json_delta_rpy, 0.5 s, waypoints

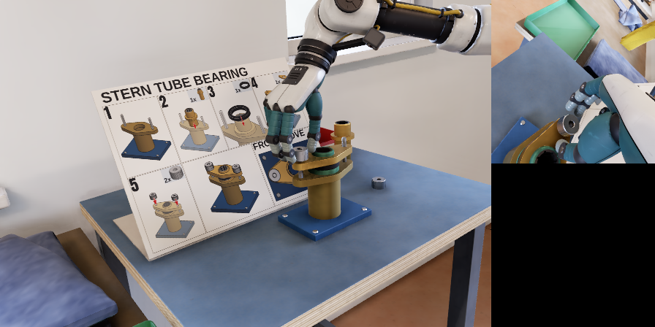R 412 -338 146, -1 0 -100, 61 80 0, 41, tips 15 19 124, 23 75 126, 6 74 125, -10 40 66, -21 39 60. Base. Camera 340 350 383, 22 -91 -34, -98 -20 -9

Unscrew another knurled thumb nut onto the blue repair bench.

{"arm": {"position": {"x": -0.3, "y": 0.2, "z": 0.6}, "rotation": {"roll": -0.2, "pitch": 0.0, "yaw": -35.3}, "grip": 0.43, "thumb": {"thumb_x": 0.1, "thumb_y": 0.1, "thumb_z": 0.0}, "index": {"index_x": 0.0, "index_y": -0.1, "index_z": 0.0}, "middle": {"middle_x": 0.0, "middle_y": -0.1, "middle_z": 0.0}, "ring": {"ring_x": 0.0, "ring_y": 0.0, "ring_z": -0.9}, "little": {"little_x": -0.2, "little_y": 0.4, "little_z": -0.2}}}
